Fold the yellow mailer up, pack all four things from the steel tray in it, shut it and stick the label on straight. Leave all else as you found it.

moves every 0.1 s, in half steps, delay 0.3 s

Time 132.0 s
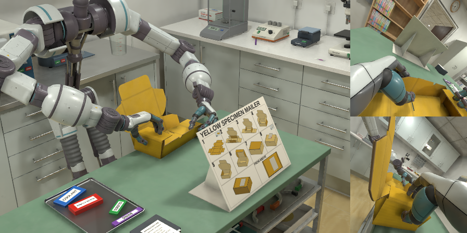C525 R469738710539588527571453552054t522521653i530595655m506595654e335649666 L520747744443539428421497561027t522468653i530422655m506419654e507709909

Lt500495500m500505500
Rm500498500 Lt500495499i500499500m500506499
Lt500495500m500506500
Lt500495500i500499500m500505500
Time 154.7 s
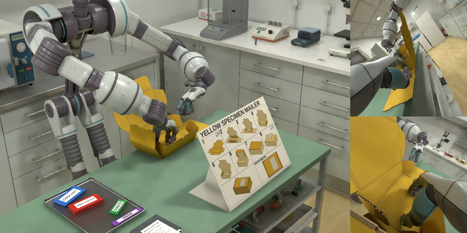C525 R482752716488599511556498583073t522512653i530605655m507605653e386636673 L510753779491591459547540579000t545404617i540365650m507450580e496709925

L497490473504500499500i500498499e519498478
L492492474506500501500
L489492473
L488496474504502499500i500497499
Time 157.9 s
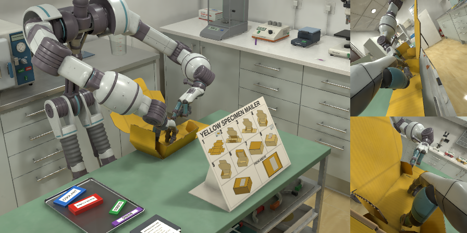C525 R482752716488599511556498583073t522512653i530605655m507605653e386636672 L508750770487593467547536581000t545404617i541364649m507450580e501711916

L528520546488490508500e468496545
L520516552487488509500e461494553
L512514554487486509500e454496557
L503514555484486508500e444504557
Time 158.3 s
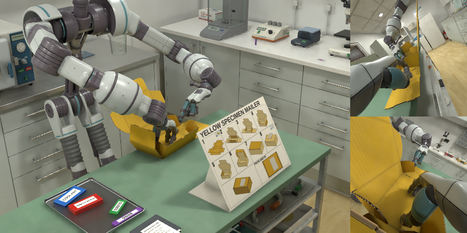C525 R482752716488599511556498583073t522512653i530605655m507605653e386636672 L516754778483590460541543580000t545404617i540364649m507450580e496711923

L496516555484486508500
L492514549484486508500
L488516539484486508500
L485520532483486507500
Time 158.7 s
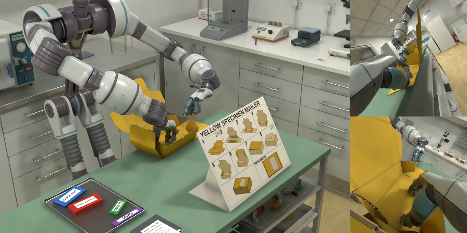C525 R482752716488599511556498583073t522512653i530605655m507605653e386636672 L518756789482584449531554578000t545404617i540364649m507450580e485711935

L482524527480486506500
L481526525479486504500
L479528523479486504500
L479530523479486504500e406550496
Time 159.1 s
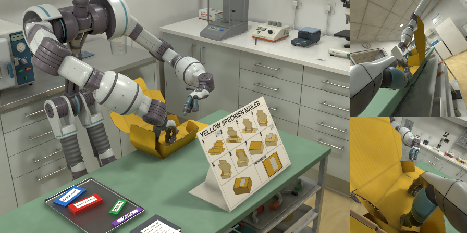C525 R482752716488599511556498583073t522512653i530605655m507605653e386636673 L515759797484576438520564574000t545404617i540364649m507450580e469719940

L479534523478486503500e406548488
L482534519478486503500e407548480
L486534514479486504500
L489534509481486503500
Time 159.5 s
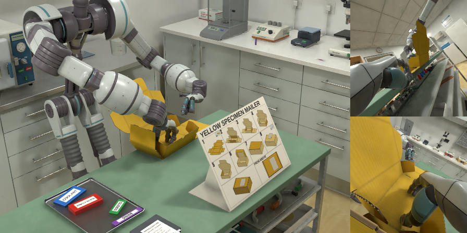C525 R482752716488599511556498583073t522512653i530605655m507605653e386636672 L511764802489565425511576564000t545404617i540364649m507450580e449729940

L493534504481488503500
L495534496479488502500
L496536486479488502500
L496540476481488501500
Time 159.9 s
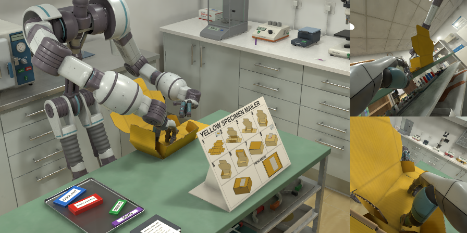C525 R482752716488599511556498583073t522512653i530605655m507605653e386636673 L508770805495553415504585553000t545404617i540364649m507450580e433738933

L496540469483490499500e465540437
L496538464483490499500e471538435
L497534466483490499500e473532438
L497528473486490500500
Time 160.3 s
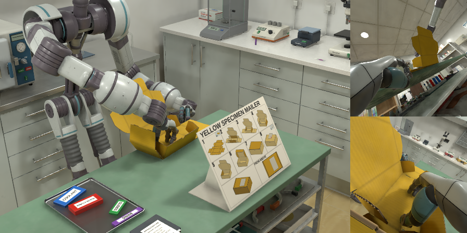C525 R482752716488599511556498583073t522512653i530605655m507605653e386636673 L507776802502540409499592540000t545404617i540364649m507450580e423747920

L497518481488492501500
hold
L501504494
hold
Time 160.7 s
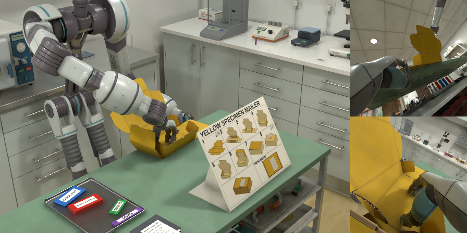C525 R482752716488599511556498583073t522512653i530605655m507605653e386636673 L507782796508529405497596529000t545404617i540364649m507450580e418753909

L502502499
hold
hold
hold
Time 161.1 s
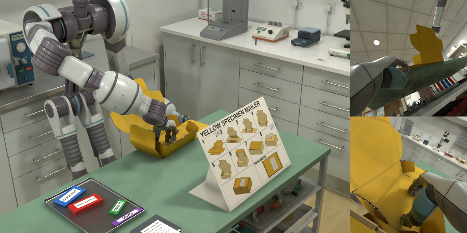C525 R482752716488599511556498583073t522512653i530605655m507605653e386636673 L507782795509528404497596528000t545404617i540364649m507450580e418753908

L503500501
hold
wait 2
L504492507e493504493
L510482515e485506488
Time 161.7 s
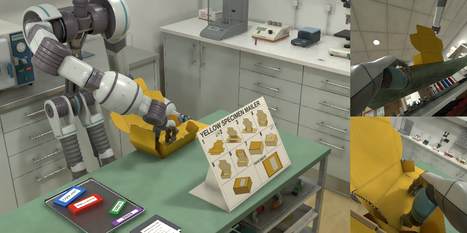C525 R482752716488599511556498583073t522512653i530605655m507605653e386636673 L507782795509528404497596528000t545404617i540364649m507450580e418753908

L517468522
L519456526500502500500
L519452526
L516454521
L510458508503502508500
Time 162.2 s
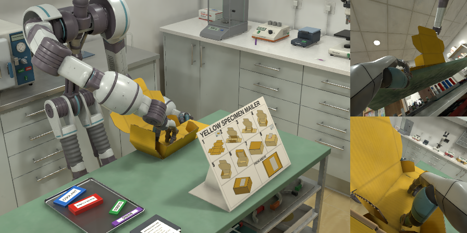C525 R481752716488599511556498583073t522512653i530605655m507605653e386636672 L509778798509528404497596528000t545404617i540364649m507450580e416753909

L507460496507502517500e513482537
L506462487511504524500
L506462484512504526500
L508464483513504530500
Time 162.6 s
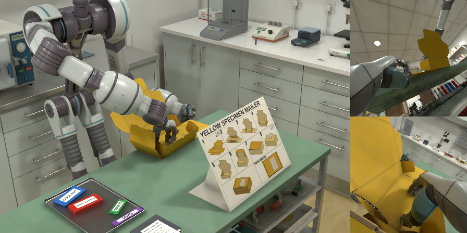C525 R482752716488599511556498583073t522512653i530605655m507605653e386636673 L511768802507530405494595529000t545404617i540364649m507450580e418750915

L510466479514504532500
L511468476514506532500
L511470476514506532500e569458550
L512472475514506532500
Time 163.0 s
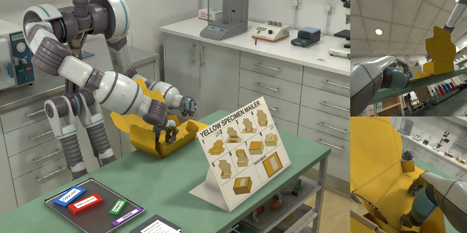C525 R482752716488599511556498583073t522512653i530605655m507605653e386636673 L512761799497539408477590538000t545404617i540364649m507450580e425745925

L514472474516504531500
L514474471514504529500
L517474467513506530500
L517474464514506532500
